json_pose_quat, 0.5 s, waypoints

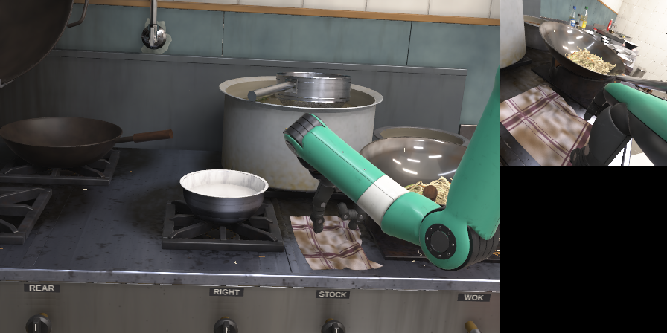R 550 -212 874, 20 -11 -97, -49 -87 0, 40, tips 21 16 153, 22 99 154, 9 54 93. Camera -270 1067 1442, 62 -73 -29, -75 -66 6
{"arm": {"position": [0.550, -0.212, 0.874], "rotation": [0.030, 0.961, -0.249, 0.114], "gripper": 0.040, "thumb": [0.021, 0.016, 0.153], "index": [0.022, 0.099, 0.154], "middle": [0.009, 0.054, 0.093]}}

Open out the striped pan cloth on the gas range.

{"arm": {"position": [0.540, -0.224, 0.871], "rotation": [0.007, 0.995, -0.091, 0.041], "gripper": 0.043, "thumb": [0.021, 0.014, 0.153], "index": [0.022, 0.102, 0.154], "middle": [0.009, 0.055, 0.093]}}
